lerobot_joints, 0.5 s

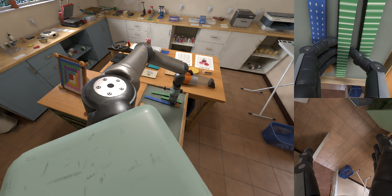R joints -3 135 20 123 -72 44 50, 390 -358 442, 0 0 -100, 0 100 0, 126, tips 0 -75 145, 23 74 147, 0 74 147, -23 74 147. L joints 77 56 -106 74 -63 1 -25, 519 454 22, -2 -2 -100, 70 72 -3, 23, tips 0 21 144, 23 -19 147, 0 -20 147, -23 -20 147. Torso joints 867. Base. Head 64 52. Camera 85 67 728, 27 55 -79, 90 -44 0
{"right_j1.pos": -3.2, "right_j2.pos": 134.6, "right_j3.pos": 20.2, "right_j4.pos": 123.3, "right_j5.pos": -72.0, "right_j6.pos": 43.9, "right_j7.pos": 50.2, "right_grip.pos": 100, "right_thumb_x.pos": 0.0, "right_thumb_y.pos": -75.3, "right_thumb_z.pos": 145.1, "right_index_x.pos": 23.0, "right_index_y.pos": 73.6, "right_index_z.pos": 146.7, "right_middle_x.pos": 0.0, "right_middle_y.pos": 73.6, "right_middle_z.pos": 146.7, "right_ring_x.pos": -23.0, "right_ring_y.pos": 73.6, "right_ring_z.pos": 146.7, "left_j1.pos": 76.8, "left_j2.pos": 56.4, "left_j3.pos": -106.1, "left_j4.pos": 74.3, "left_j5.pos": -62.6, "left_j6.pos": 1.4, "left_j7.pos": -25.2, "left_grip.pos": 18, "left_thumb_x.pos": 0.0, "left_thumb_y.pos": 21.2, "left_thumb_z.pos": 144.4, "left_index_x.pos": 23.0, "left_index_y.pos": -19.3, "left_index_z.pos": 146.8, "left_middle_x.pos": 0.0, "left_middle_y.pos": -19.8, "left_middle_z.pos": 146.7, "left_ring_x.pos": -23.0, "left_ring_y.pos": -19.9, "left_ring_z.pos": 146.6, "t1.pos": 866.9, "forward.pos": 0.0, "left.pos": 0.0, "turn_left.pos": 0.0, "pan.pos": 63.8, "tilt.pos": 51.9}

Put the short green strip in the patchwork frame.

{"right_j1.pos": -2.9, "right_j2.pos": 134.5, "right_j3.pos": 20.1, "right_j4.pos": 123.5, "right_j5.pos": -72.1, "right_j6.pos": 43.9, "right_j7.pos": 50.2, "right_grip.pos": 100, "right_thumb_x.pos": 0.0, "right_thumb_y.pos": -75.3, "right_thumb_z.pos": 145.1, "right_index_x.pos": 23.0, "right_index_y.pos": 73.6, "right_index_z.pos": 146.8, "right_middle_x.pos": 0.0, "right_middle_y.pos": 73.6, "right_middle_z.pos": 146.8, "right_ring_x.pos": -23.0, "right_ring_y.pos": 73.6, "right_ring_z.pos": 146.8, "left_j1.pos": 78.8, "left_j2.pos": 58.0, "left_j3.pos": -105.3, "left_j4.pos": 77.0, "left_j5.pos": -65.3, "left_j6.pos": 1.3, "left_j7.pos": -24.5, "left_grip.pos": 5, "left_thumb_x.pos": 0.0, "left_thumb_y.pos": 10.9, "left_thumb_z.pos": 141.1, "left_index_x.pos": 23.0, "left_index_y.pos": -13.7, "left_index_z.pos": 145.2, "left_middle_x.pos": 0.0, "left_middle_y.pos": -14.1, "left_middle_z.pos": 144.8, "left_ring_x.pos": -23.0, "left_ring_y.pos": -14.3, "left_ring_z.pos": 144.8, "t1.pos": 866.7, "forward.pos": 0.1, "left.pos": 0.0, "turn_left.pos": 0.0, "pan.pos": 63.7, "tilt.pos": 51.9}
